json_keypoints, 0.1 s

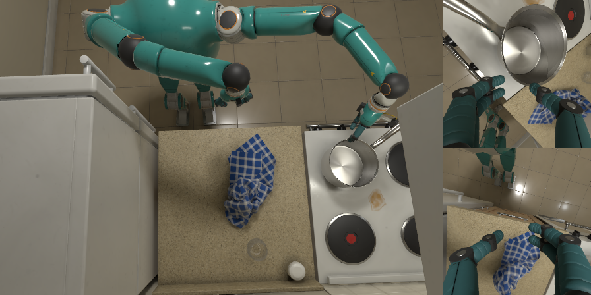R 347 229 242, -10 1 -99, -28 96 3, 41, tips 0 -31 145, 12 27 146, -12 27 146. L 460 650 178, 35 -11 -93, 76 -55 35, 40, tips 0 29 145, 12 -28 146, -12 -28 146. Camera 684 184 1152, -19 0 -98, 4 100 -1
{"right": {"points": [359.4, 228.5, 361.2, 355.8, 200.1, 240.7, 339.1, 258.5, 242.8], "thumb": [0.0, -31.3, 145.3], "index": [11.5, 26.6, 146.3], "middle": [-11.5, 26.6, 146.3]}, "left": {"points": [418.6, 663.8, 289.4, 483.1, 633.9, 188.3, 437.7, 666.6, 167.3], "thumb": [0.0, 28.9, 145.3], "index": [11.5, -28.1, 146.4], "middle": [-11.5, -27.8, 146.3]}}

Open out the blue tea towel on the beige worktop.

{"right": {"points": [389.3, 240.4, 326.0, 384.6, 223.5, 205.2, 373.7, 266.0, 207.7], "thumb": [0.0, -23.6, 143.7], "index": [11.5, 22.5, 145.2], "middle": [-11.5, 22.5, 145.2]}, "left": {"points": [418.2, 639.6, 296.1, 474.0, 609.4, 189.8, 431.8, 649.4, 173.4], "thumb": [0.0, 29.6, 145.4], "index": [11.5, -28.2, 146.4], "middle": [-11.5, -28.2, 146.2]}}
